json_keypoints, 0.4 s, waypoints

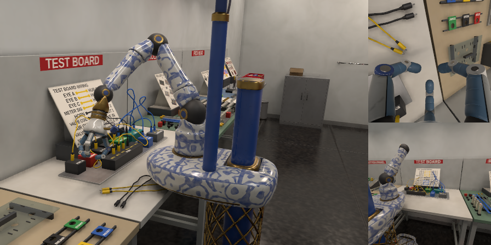R 373 269 151, -4 45 -89, 67 67 31, 37, tips 0 -27 133, 23 13 133, -22 13 133. Base. Camera -313 1241 597, 30 -92 -25, -94 -33 5
{"arm": {"points": [377.7, 214.6, 257.6, 354.0, 250.2, 141.9, 392.3, 288.2, 159.8], "thumb": [0.0, -26.9, 132.9], "index": [22.9, 13.2, 132.9], "middle": [-22.4, 13.0, 132.8]}, "base": [0.0, 0.0, 0.000]}

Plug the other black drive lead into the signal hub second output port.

{"arm": {"points": [370.4, 221.9, 252.0, 337.2, 268.1, 142.7, 380.1, 300.7, 157.8], "thumb": [0.0, -25.9, 132.5], "index": [22.0, 13.3, 132.8], "middle": [-22.5, 13.0, 133.2]}, "base": [0.0, 0.1, 0.000]}
